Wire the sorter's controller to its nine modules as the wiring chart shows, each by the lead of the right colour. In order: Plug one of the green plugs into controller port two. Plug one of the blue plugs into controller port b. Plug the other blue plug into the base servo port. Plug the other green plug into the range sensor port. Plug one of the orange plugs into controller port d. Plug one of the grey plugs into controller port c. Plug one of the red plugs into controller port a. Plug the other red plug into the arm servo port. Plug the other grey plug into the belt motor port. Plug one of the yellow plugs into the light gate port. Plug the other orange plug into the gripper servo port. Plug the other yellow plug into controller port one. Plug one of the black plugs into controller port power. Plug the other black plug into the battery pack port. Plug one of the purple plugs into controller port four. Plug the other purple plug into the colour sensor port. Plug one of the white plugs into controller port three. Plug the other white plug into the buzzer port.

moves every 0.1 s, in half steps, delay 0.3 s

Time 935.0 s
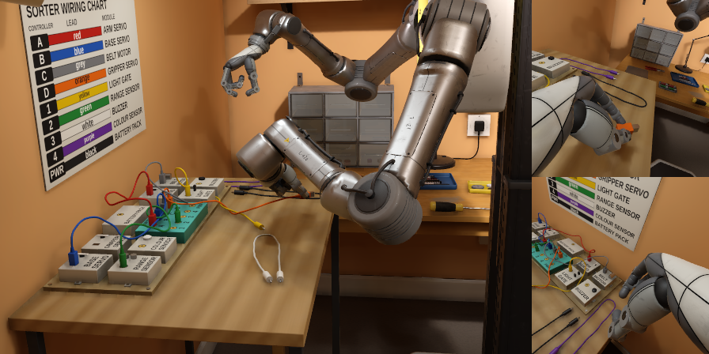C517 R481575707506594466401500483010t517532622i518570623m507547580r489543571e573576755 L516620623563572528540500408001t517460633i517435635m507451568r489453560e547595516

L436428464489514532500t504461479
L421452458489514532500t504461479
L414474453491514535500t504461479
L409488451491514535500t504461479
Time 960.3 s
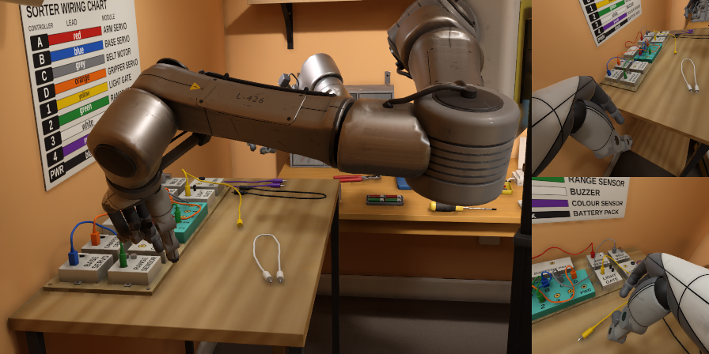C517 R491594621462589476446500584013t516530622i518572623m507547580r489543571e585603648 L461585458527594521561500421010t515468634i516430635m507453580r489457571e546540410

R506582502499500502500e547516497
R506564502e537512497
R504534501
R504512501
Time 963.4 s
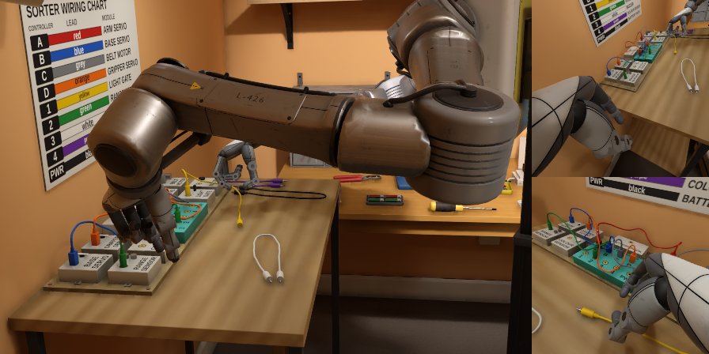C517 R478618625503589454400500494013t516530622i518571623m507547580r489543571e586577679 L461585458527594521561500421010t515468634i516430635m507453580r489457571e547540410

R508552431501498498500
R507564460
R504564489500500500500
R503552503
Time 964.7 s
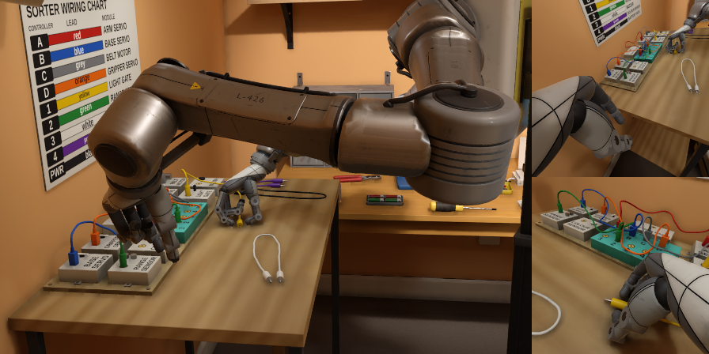C517 R479635610503589455400500493012t516531622i518571623m507547580r489543571e586589668 L461585458527594521561500421010t515468634i516430635m507453580r489457571e546540410

Rt501504501i500496501
Rt501504500i500496500
Rt501505500i501495500
Rt501505500i501495500
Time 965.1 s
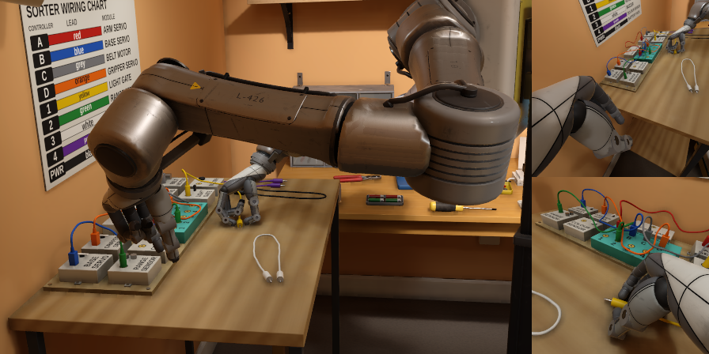C517 R479635610503589455400500493005t517535622i518566624m507547580r489543571e586589668 L461585458527594521561500421010t515468634i516430635m507453580r489457571e546540410

Rt501505498i501495498m500500499
Rt502517493i503484491m500500497r500500498
Rt503527486i505475483m500500496r500500497
Rt503527486i505475483r500500497
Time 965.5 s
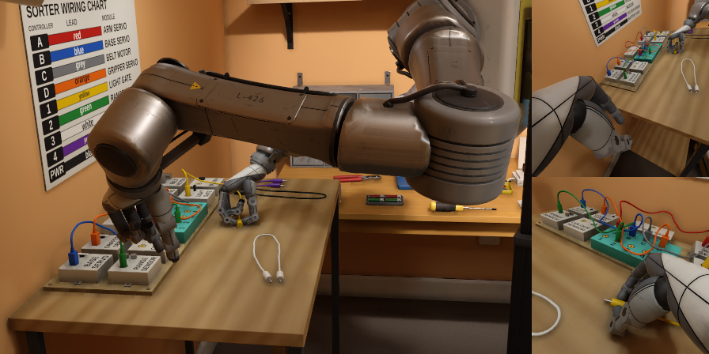C517 R479635610503589455400500493000t518538623i519563624m507547580r489543571e585589668 L461585458527594521561500421010t515468634i516430635m507453580r489457571e546540410

R502494501t502521491i503480488m500500497r500500497
R502488501t501516494i502485492m500500497r500500497
R502476501t501512495i502489494m500500497r500500497
R502464501t501512495m500500497r500501497
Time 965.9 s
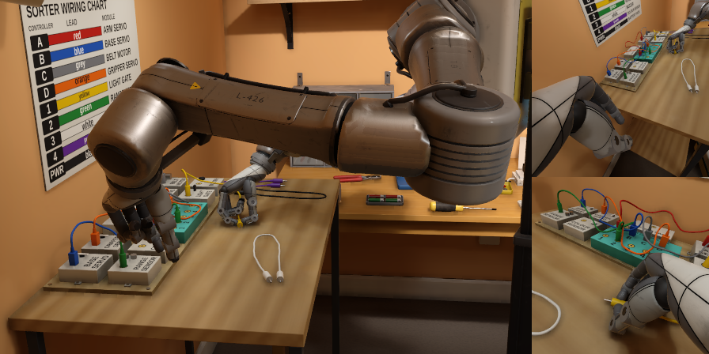C517 R479635610504589455400501493000t518540621i519562623m507547576r489543568e585589668 L461585458527594521561500421010t515468634i516430635m507453580r489457571e546540410

R502458501t501512495m500500497r500501497
R504460501t501512495m500500497r500501497
R504470501t501512495m500500497r500501497
R502484501t501512495m500501497
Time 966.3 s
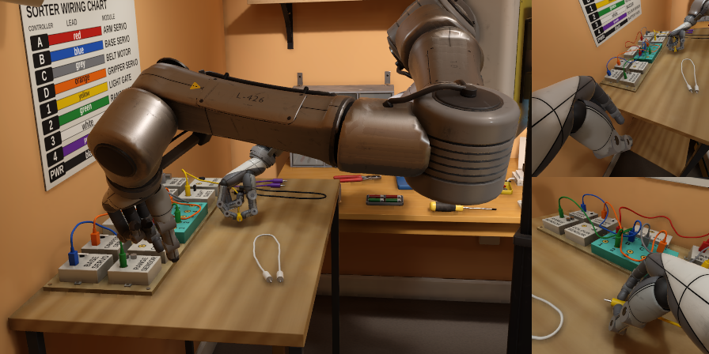C517 R479630610503589455400500493000t518540622i519562623m507547572r489544564e585588669 L461585458527594521561500421010t515468634i516430635m507453580r489457571e546540410

Rt501512495r500501499
Rt501512495m500501499r500501499
Rt501512495m500501499
R501490498506496502500t501512495
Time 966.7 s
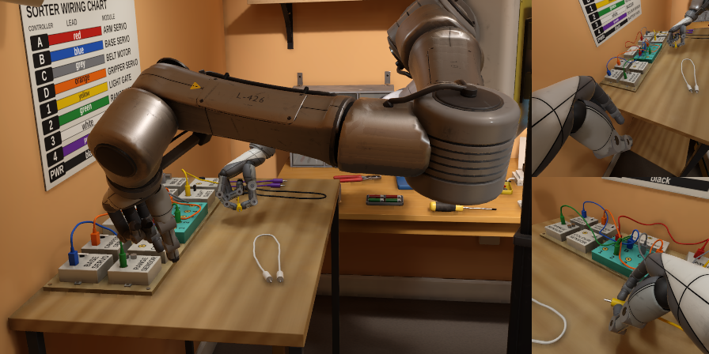C517 R479625610504589455400501493000t518540622i519562623m507547569r489545561e584586671 L461585458527594521561500421010t515468634i516430635m507453580r489457571e546540410

R497476495518490504500t501512495
R493460489530484505500t501512495
R490448484540478507500t501512495
R487442481546472509500t501515494i503486492
R485440480549470512500t502519492i504483490
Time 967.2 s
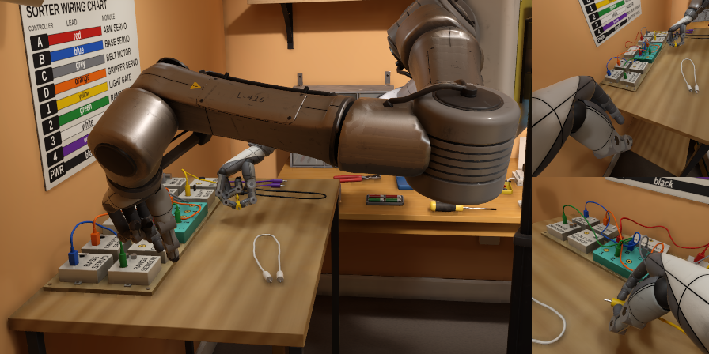C517 R479623610504591460400500490000t518540621i519562623m507549567r489546560e582584671 L461585459527594521561500421010t515468634i516430635m507453580r489457571e547540410

R482442477548472515500t502521490i504480488
R479446474547472517500t503524489i505478486e434446489
R473454472546472519500t502523489e436448483
R470462469543472522500t502520491i504481489r500501500e440458476
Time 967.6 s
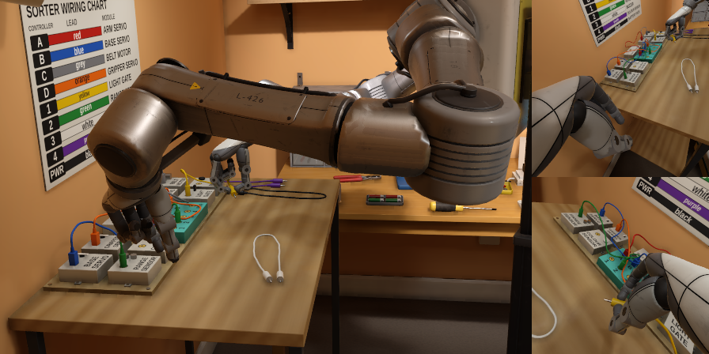C517 R476613608502599490404499472000t518540621i519562623m507549567r489546560e570574672 L461585458527594521561500421010t515468634i516430635m507453580r489457571e546540410

R465472465543472524500t501515494i503486493m500501499r500501499
R461482466542472526500t501512496i502489495
R459490465541472530500t501512495i502489494
R461498466538474531500t501514495i501487493m500499501r500500501
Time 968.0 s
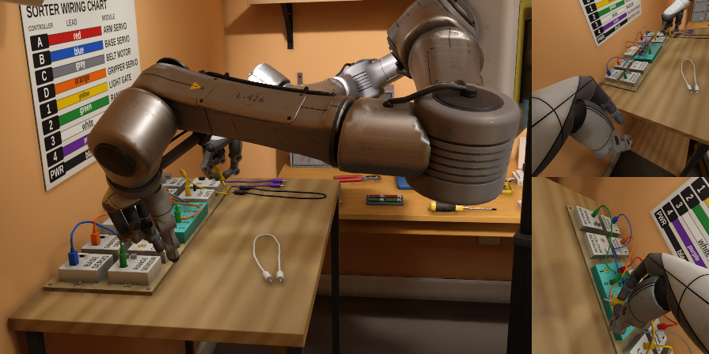C517 R470604604490598518410499456000t518540621i519562623m507549567r489546560e558564669 L461585458527594521561500421010t515468634i516430635m507453580r489457571e547540410

R461504466538474533500t502517493i503484491
R460512468537472535500t502520491i504481489
R460522468532472536500t502523489i504479487e490520467
R457534469527474534500t503525487i505477484e495530465
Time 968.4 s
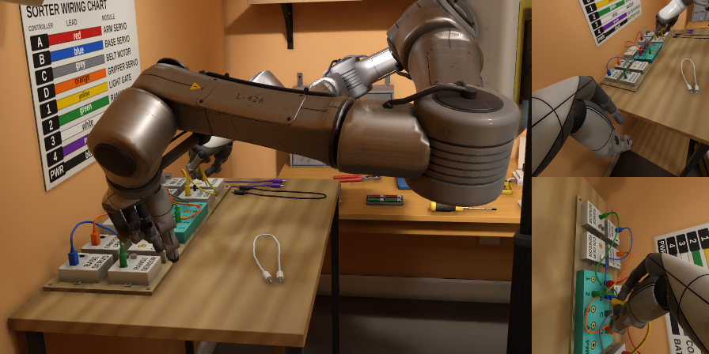C517 R459601597463582543422498437000t518540622i519562623m507549567r489547559e549561662 L461585458527594521561500421010t515468634i516430635m507453580r489457571e547540410

R463550473520480530500t503528485i506474482e500540462
R471566478514486521500t503528485
R483566486508490513500t503529485
R491556495506494508500t503529485i506474483
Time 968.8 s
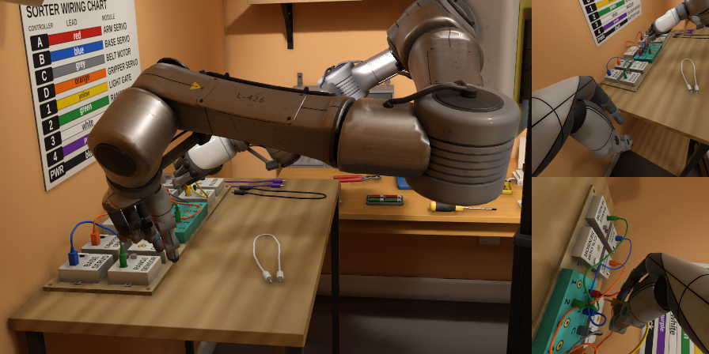C517 R449604591437558551436498423000t518541622i520562623m507548568r489547560e547565656 L461585458527594521561500421010t515468634i516430635m507453580r489457571e547540410

R498536499502496507500t503529485
Rt503527486i505475484
Rt502522490i504480489m500501499r500500499
Rt501516493i503485492m500501498r500500498
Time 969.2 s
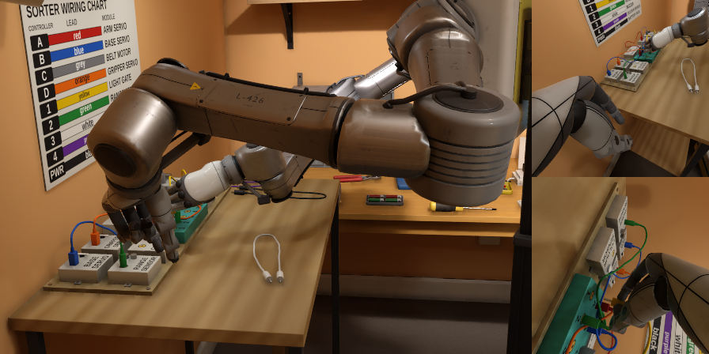C517 R444616587428547551442498419000t518541622i519561622m507548568r489547560e548574649 L461585458527594521561500421010t515468634i516430635m507453580r489457571e547540410

Rt501513495i502488494r500500499
R502500501501500503500t501513495m499500500
R504504501502500507500t501513495m500499501r500500501
R504506499504500508500t501513495i501487494
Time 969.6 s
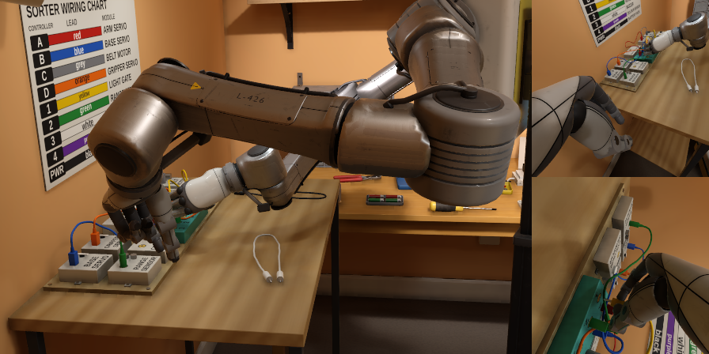C517 R444618587426545550443497418000t518541622i520562623m507549567r489547559e549576648 L461585458527594521561500421010t515468634i516430635m507453580r489457571e547540410

R504506501503500505500t501513494m500500501
R502508501t501513494
R502508501t501513494
R502506501t501513494
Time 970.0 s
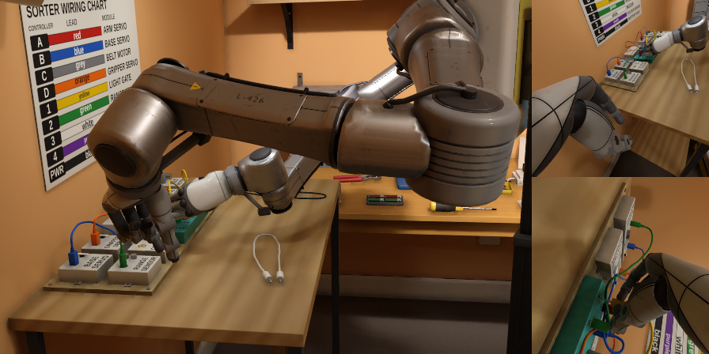C517 R444619587425543551443497418000t518540622i520562623m507549567r489547559e550577647 L461585458527594521561500421010t515468634i516430635m507453580r489457571e547540410

Rt501513494
Rt501514495
Rt501517493i503484491
Rt502520491i504481489
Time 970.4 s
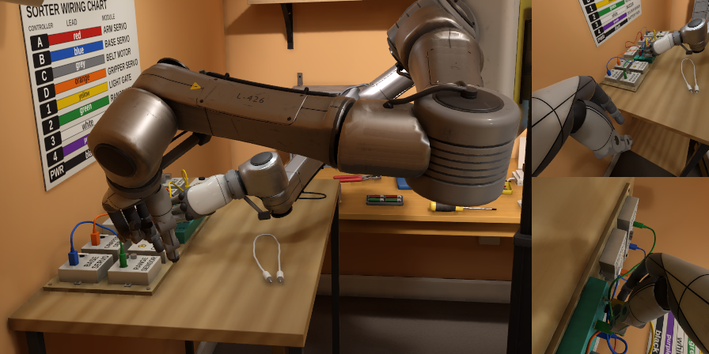C517 R444621587425541551443497418000t518540622i519562623m507549567r489547560e551579646 L461585458527594521561500421010t515468634i516430635m507453580r489457571e547540410

R502500501t503524489i505478486
R504504501501500503500t503527487i505476484
R504508501t504529484i506474482
R502514501501500503500t504529484
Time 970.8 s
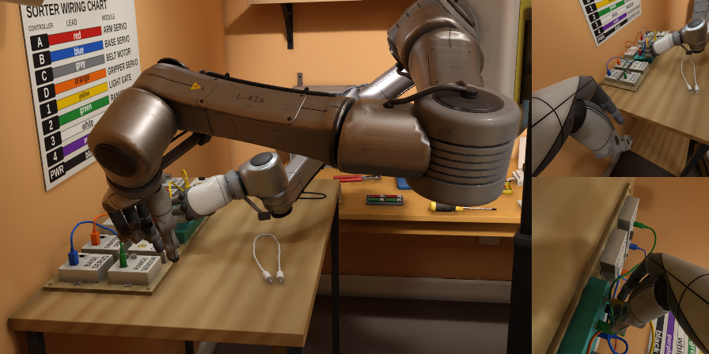C517 R444621587425542551443497418000t518540622i519562623m507549567r489547560e551579646 L461585458527594521561500421010t515468634i516430635m507453580r489457571e547540410

R501522503t504529484
R501524503t504529484
R499526504t504529485
R499520504t504529485
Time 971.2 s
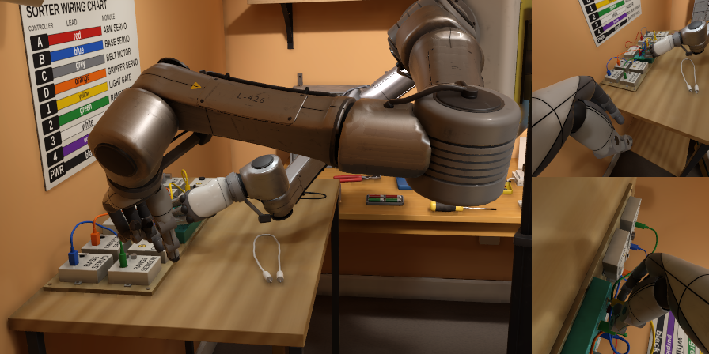C517 R444622587424540551443496418000t518541622i519561623m507549567r489547560e551580646 L461585458527594521561500421010t515468634i516430635m507453580r489457571e547540410

Rt504529485
Rt504529485
Rt504529485
Rt504529485
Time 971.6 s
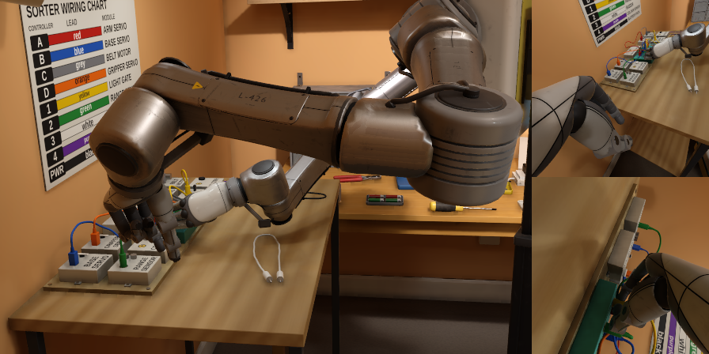C517 R444624587424539551443496418000t518540622i519561622m507549567r489547560e552581644 L462585458527594521561500421010t515468634i516430635m507453580r489457571e546540410

Rt502523489i504479487m500499502r500499502
Rt500508496i501493496m500499506r500498505
Rt499495500i499506501m500497509r500497509
Rt499492501i499509502m500499507r500499507
Rt498491502i498510503r500499506
R501510503500500500500t498492501i498510503m500500502r500499504
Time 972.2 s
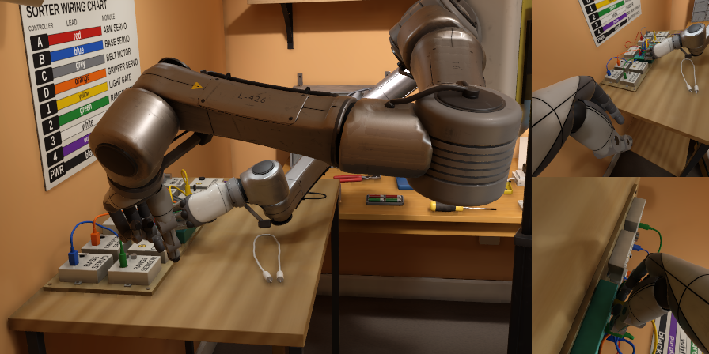C517 R444624587424540551443496418000t518540621i519561622m507548568r489547561e552581644 L461585458527594521561500421010t515468634i516430635m507453580r489457571e546540410

Rt499494501i498510503m500500502
R500508500t499495501i498509503m500500502
R510494495i498509503m500500502e496492501
R523478487m500501502e496488507
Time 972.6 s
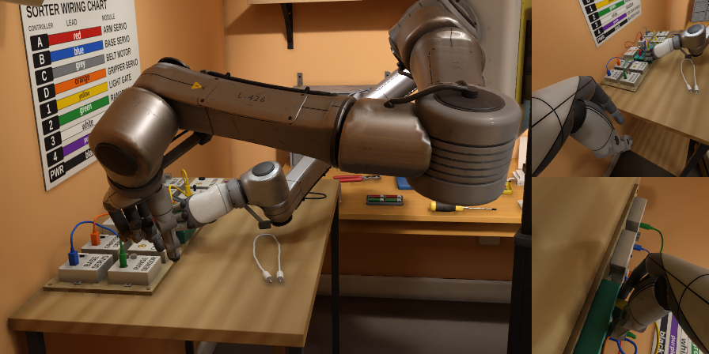C517 R444625587424540551443496418007t517533622i519566622m507547577r489544570e552582644 L461585459527594521561500421010t515468634i516430635m507453580r489457571e546540410

R523452480496514494500t500499501e487486496
R518434483490530486500t501503500i501496499e476488477
R513426485483542480500i501494499e467486458
R509426490480546479500e465488446
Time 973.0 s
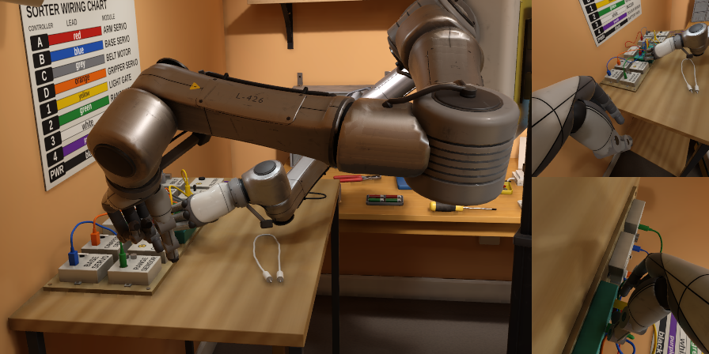C517 R445624586424540551443496418016t516529623i517575625m507547579r489543572e552581645 L461585458527594521561500421010t515468634i516430635m507453580r489457571e546540410

R511430506477550480500e471490448
R516440522476550482500
R522454541475550486500
R528470551473550487500
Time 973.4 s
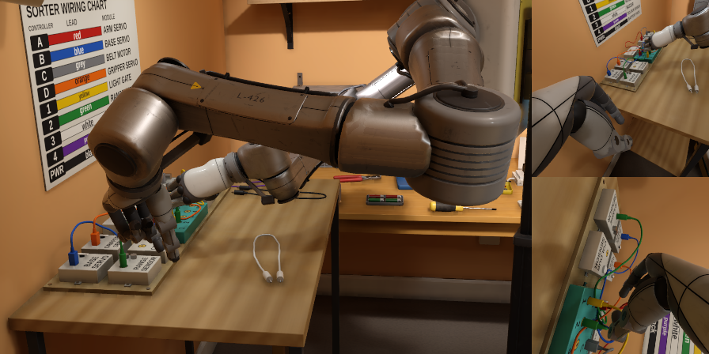C517 R448610584444554563424496435012t516531623i518571624m507547580r489543572e547578640 L461585458527594521561500421010t515468634i516430635m507453580r489457571e547540410

R529486560472550489500
R528494562471550491500
R528500564472550495500
R527502566472552497500e514516496
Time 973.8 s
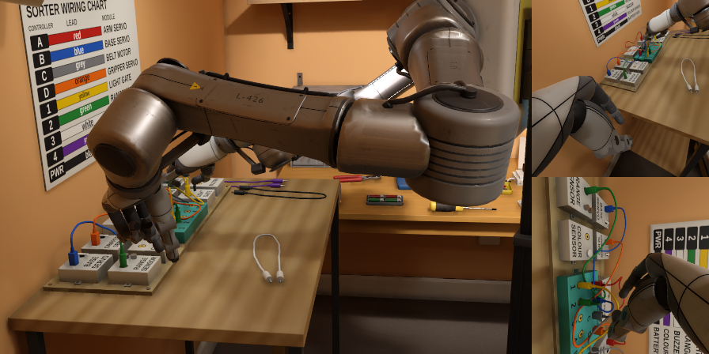C517 R453602591473571565406496465011t516531623i518570624m507547580r489543572e546579634 L461585458527594521561500421010t515468634i516430635m507453580r489457571e547540410

R527504566471550499500
R528504568472550503500
R531504567473550506500
R533506567472550508500
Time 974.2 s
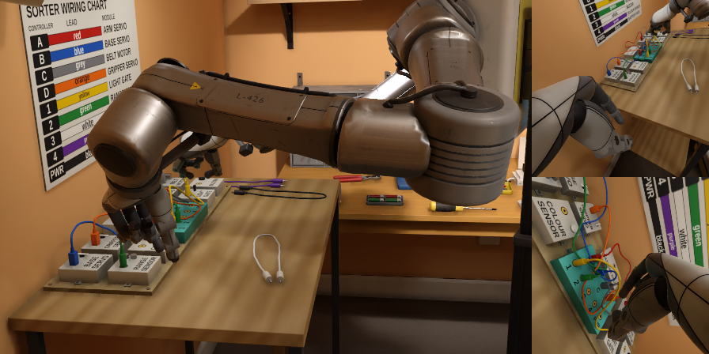C517 R459602602495583555400497496011t516531623i518570624m507547580r489543572e549583633 L461585458527594521561500421010t515468634i516430635m507453580r489457571e547540410

R533506567472550510500
R533506567473550512500
R535506568476550515500e532526506
R535506566477550518500
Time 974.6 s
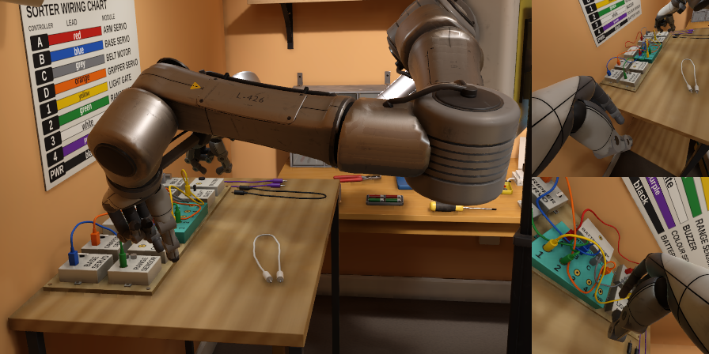C517 R465604616510594533406498535011t516531623i518570624m507547580r489543572e555589634 L461585458527594521561500421010t515468634i516430635m507453580r489457571e547540410

R537508567479550518500
R538508565481550521500
R538510565482550524500
R538510563484550524500
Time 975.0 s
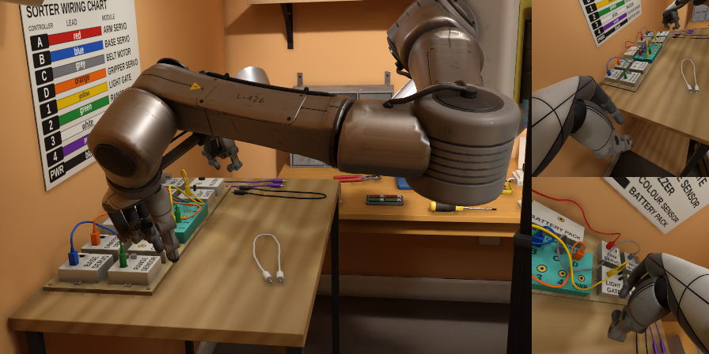C517 R472606629507599511424498565011t516531623i518570624m507547580r489543572e562595635 L461585458527594521561500421010t515468634i516430635m507453580r489457571e547540410

R539514561486548525500e542528493
R538518559489548528500e545528491
R538524557493550529500e547530484
R535528554495550530500e545530477
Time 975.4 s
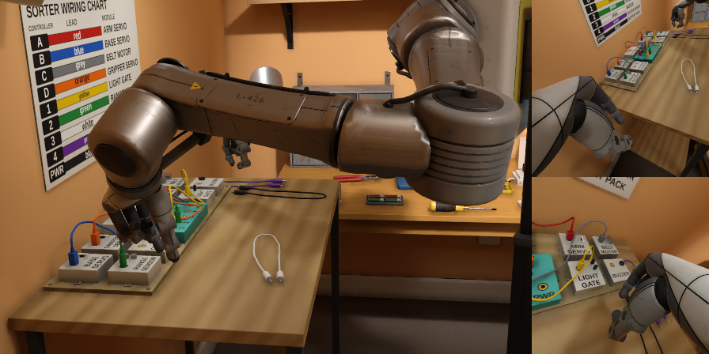C517 R479608642492600497452499588011t516531623i518570624m507547580r489543572e571601633 L461585458527594521561500421010t515468634i516430635m507453580r489457571e547540410

R534536549497550528500e545528473
R532540544499550529500e543526470
R530544537501546528500
R526544531504542527500e535518482
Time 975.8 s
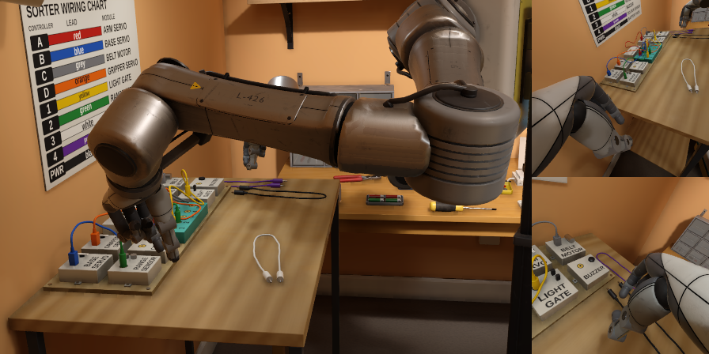C517 R485612653471596496485500599011t516531623i518570624m507547580r489543572e581608631 L461585458527594521561500421010t515468634i516430635m507453580r489457571e547540410

R519538525503536522500e527510502
R515530520505528518500e519504506
R511518512503516509500
hold
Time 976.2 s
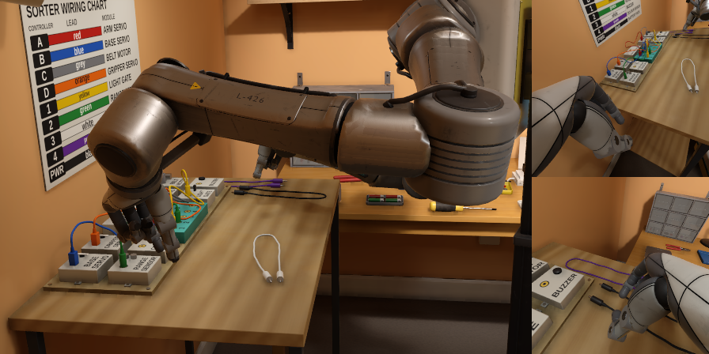C517 R490621661453588508517500598011t516531623i518570624m507547580r489543572e589612625 L461585458527594521561500421010t515468634i516430635m507453580r489457571e546540410

hold
R503498499500500500500
R500498500
R475504506e477488524
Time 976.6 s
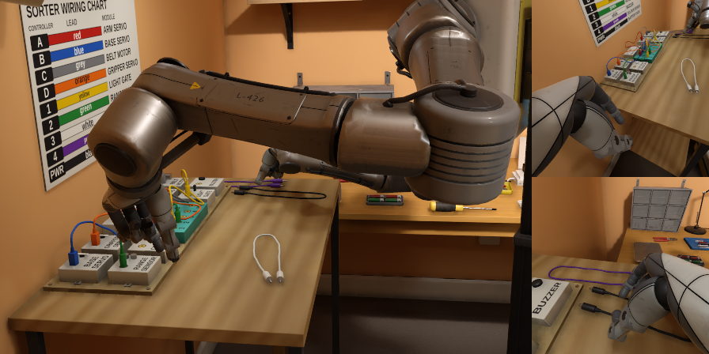C517 R491625665448584517531500595011t516531623i518570624m507547580r489543572e592613626 L461585458527594521561500421010t515468634i516430635m507453580r489457571e546540410

R444512516e454472550
R434526521e450466557
R442536517e456468545
R465536512e474476536
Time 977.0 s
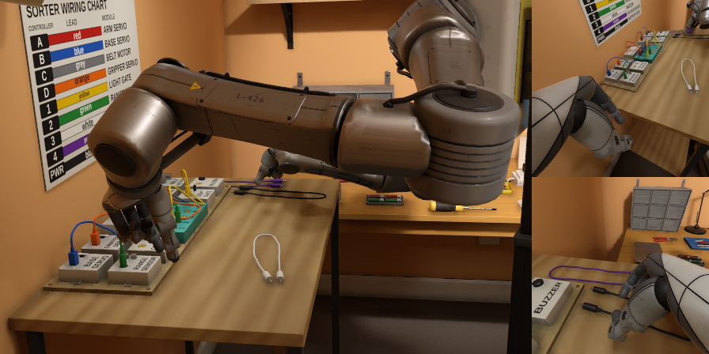C517 R490625665448584517531500595011t516531623i518570624m507547580r489543572e591612627 L461585458527594521561500421010t515468634i516430635m507453580r489457571e546540410

R484530505e489488522
R499520502e499496510
hold
hold
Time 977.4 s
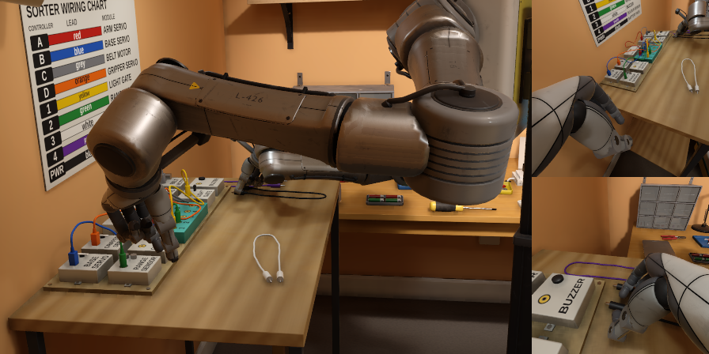C517 R477632668448584517531500595011t516531623i518570624m507547580r489543572e582606637 L461585459527594521561500421010t515468634i516430635m507453580r489457571e546540410

hold
hold
hold
Rt500504500i500496500
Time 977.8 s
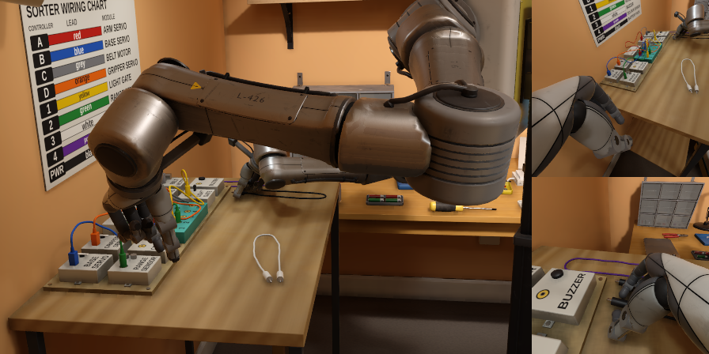C517 R477635668448584517531500595011t517532622i518570624m507547580r489543572e582606638 L461585458527594521561500421010t515468634i516430635m507453580r489457571e547540410

Rt501505500i501494500
Rt501505500
Rt501505500i501495500
Rt501505500i500495500
Rt500502500i500497500
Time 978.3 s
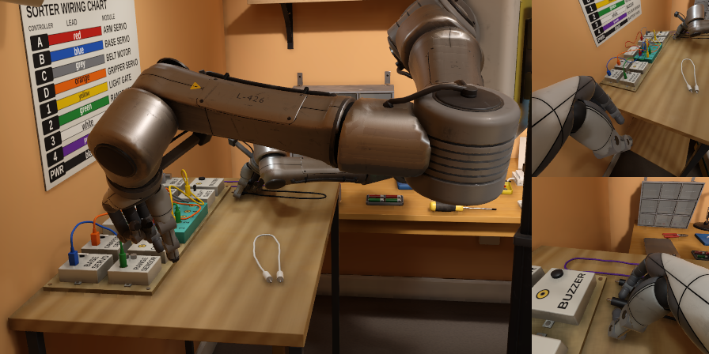C517 R477635668448584517531500595006t517535622i518567624m507547580r489543572e582606638 L461585458527594521561500421010t515468634i516430635m507453580r489457571e546540410

Rt501510496i502489494m500500499r500500498
Rt502522490i504479487m500500496r500500497
Rt503526487i505476484r500500497
Rt502520491i503481489m500500497r500500497
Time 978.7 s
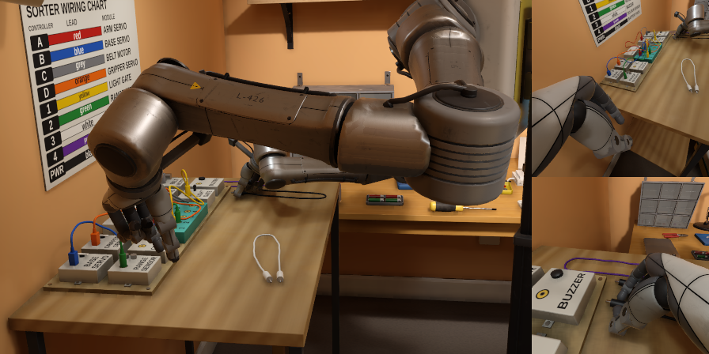C517 R477635668448584517531500595001t518538623i519564625m507547580r489543572e582606638 L461585458527594521561500421010t515468634i516430635m507453580r489457571e546540410

R502494501t501515494i502486493m500500497r500500497
R502486501t501513495i502487494m500500497r500500497
R502476501t501513495m500500497r500500497
R502464501t501514495m500500497r500501497
